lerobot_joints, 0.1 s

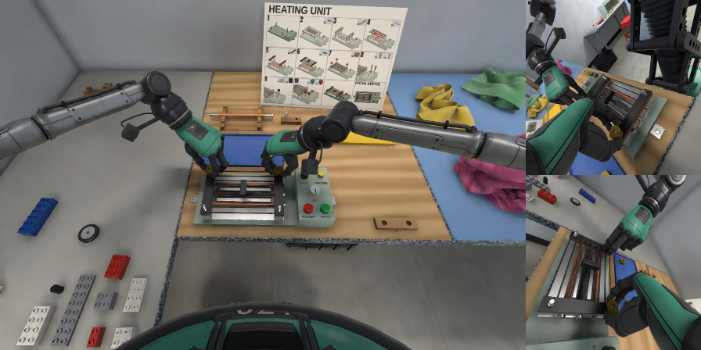R joints 70 43 -91 100 74 -41 -7, 456 -42 865, 0 -2 -100, 43 90 -1, 17, tips 17 32 123, 24 63 124, 6 64 124, -10 40 59, -21 40 54. L joints 68 40 -81 76 111 -74 -89, 461 136 868, 0 0 -100, 43 90 0, 17, tips 15 -31 124, 24 -64 125, 5 -63 124, -10 -41 58, -21 -40 53. Torso joints 318. Base. Head 0 52. Camera 98 0 1363, 57 0 -82, 0 -100 0
{"right_j1.pos": 69.7, "right_j2.pos": 43.2, "right_j3.pos": -90.6, "right_j4.pos": 100.3, "right_j5.pos": 73.6, "right_j6.pos": -40.8, "right_j7.pos": -7.2, "right_grip.pos": 18, "right_thumb_x.pos": 16.8, "right_thumb_y.pos": 31.9, "right_thumb_z.pos": 123.2, "right_index_x.pos": 23.7, "right_index_y.pos": 63.5, "right_index_z.pos": 124.1, "right_middle_x.pos": 5.5, "right_middle_y.pos": 64.2, "right_middle_z.pos": 124.0, "right_ring_x.pos": -9.6, "right_ring_y.pos": 40.0, "right_ring_z.pos": 59.4, "right_little_x.pos": -21.0, "right_little_y.pos": 39.6, "right_little_z.pos": 53.9, "left_j1.pos": 67.8, "left_j2.pos": 40.5, "left_j3.pos": -81.1, "left_j4.pos": 76.3, "left_j5.pos": 110.9, "left_j6.pos": -74.3, "left_j7.pos": -88.8, "left_grip.pos": 18, "left_thumb_x.pos": 14.8, "left_thumb_y.pos": -31.0, "left_thumb_z.pos": 123.6, "left_index_x.pos": 23.6, "left_index_y.pos": -63.6, "left_index_z.pos": 124.9, "left_middle_x.pos": 4.9, "left_middle_y.pos": -62.7, "left_middle_z.pos": 124.3, "left_ring_x.pos": -9.7, "left_ring_y.pos": -40.9, "left_ring_z.pos": 58.1, "left_little_x.pos": -21.4, "left_little_y.pos": -40.4, "left_little_z.pos": 52.8, "t1.pos": 317.5, "forward.pos": 0.0, "left.pos": 0.0, "turn_left.pos": 0.0, "pan.pos": -0.1, "tilt.pos": 52.1}

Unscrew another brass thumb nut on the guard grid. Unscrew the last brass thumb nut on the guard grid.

{"right_j1.pos": 69.7, "right_j2.pos": 39.6, "right_j3.pos": -88.0, "right_j4.pos": 91.1, "right_j5.pos": 95.8, "right_j6.pos": -47.7, "right_j7.pos": -42.5, "right_grip.pos": 2, "right_thumb_x.pos": 18.2, "right_thumb_y.pos": 57.2, "right_thumb_z.pos": 112.6, "right_index_x.pos": 22.0, "right_index_y.pos": 51.9, "right_index_z.pos": 120.2, "right_middle_x.pos": 5.4, "right_middle_y.pos": 52.1, "right_middle_z.pos": 118.8, "right_ring_x.pos": -9.6, "right_ring_y.pos": 41.0, "right_ring_z.pos": 57.2, "right_little_x.pos": -21.0, "right_little_y.pos": 40.5, "right_little_z.pos": 52.6, "left_j1.pos": 65.8, "left_j2.pos": 47.4, "left_j3.pos": -80.9, "left_j4.pos": 85.8, "left_j5.pos": 107.8, "left_j6.pos": -60.8, "left_j7.pos": -70.3, "left_grip.pos": 2, "left_thumb_x.pos": 17.8, "left_thumb_y.pos": -56.0, "left_thumb_z.pos": 113.6, "left_index_x.pos": 21.5, "left_index_y.pos": -50.6, "left_index_z.pos": 120.6, "left_middle_x.pos": 5.9, "left_middle_y.pos": -52.7, "left_middle_z.pos": 119.3, "left_ring_x.pos": -9.7, "left_ring_y.pos": -41.9, "left_ring_z.pos": 56.1, "left_little_x.pos": -21.4, "left_little_y.pos": -41.4, "left_little_z.pos": 50.8, "t1.pos": 317.4, "forward.pos": 0.0, "left.pos": 0.0, "turn_left.pos": 0.0, "pan.pos": -0.1, "tilt.pos": 52.0}
